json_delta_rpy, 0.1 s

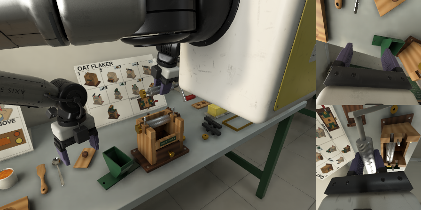R 353 -1 1084, 28 0 -96, -96 0 -28, 30. L 290 326 987, 0 0 -100, 20 -98 0, 75. Base. Camera -189 381 1349, 74 -50 -45, -56 -83 -1

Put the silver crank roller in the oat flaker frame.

{"right": {"position": {"x": -11.8, "y": 6.9, "z": 0.2}, "rotation": {"roll": 0.2, "pitch": -2.4, "yaw": 0.0}, "grip": 0.00}}
